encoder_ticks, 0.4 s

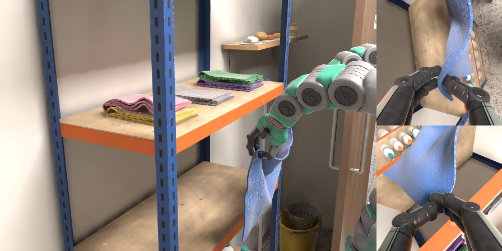R joints -9 -14 21 26 144 -25 145, 368 -258 1327, 70 23 -68, 35 72 60, 0, tips 0 0 143, 12 -5 143, -12 6 148. L joints -13 -7 10 25 1 22 -16, 431 82 1278, 44 -47 -77, -72 33 -61, 0, tips 0 8 146, 12 -3 147, -12 -7 148. Camera 245 1157 1671, 33 -90 -28, -94 -34 -1
1950,1891,2286,2340,3683,1766,3698,0,0,0,143,12,-5,143,-12,6,148,1904,1968,2165,2335,2060,2299,1870,0,0,8,146,12,-3,147,-12,-7,148

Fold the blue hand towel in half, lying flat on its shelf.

2063,1906,2304,2350,3722,1771,3852,0,0,25,125,12,-23,131,-12,-21,132,1928,1958,2144,2347,2019,2273,1838,0,0,-26,123,12,23,131,-12,21,131
